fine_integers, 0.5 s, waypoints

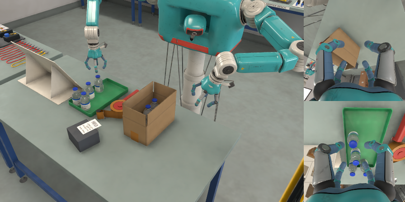R 364 -457 176, -1 0 -100, 73 68 0, 65, tips 0 -39 123, 39 0 123, 0 39 123, -40 0 123. L 423 229 281, -1 -35 -94, 2 94 -35, 66, tips 0 40 123, 39 0 123, 0 -39 123, -39 0 123. Base. Camera 1299 558 969, -66 -44 -61, -56 83 1
36434,-45695,17580,-12569,-28731,24,6525,0,-3944,12276,3916,0,12283,0,3920,12319,-4016,0,12286,42303,22941,28111,-283,-30818,5514,6567,0,3969,12295,3923,0,12297,0,-3938,12291,-3941,0,12291,0,0,0

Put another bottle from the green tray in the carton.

36439,-46000,17317,-12588,-28754,59,6589,0,-3929,12275,3960,0,12269,0,3969,12241,-3994,0,12288,42311,23013,28100,-283,-30819,5519,6612,0,3932,12303,4002,0,12276,0,-3972,12296,-3975,0,12296,-10,-2,-1
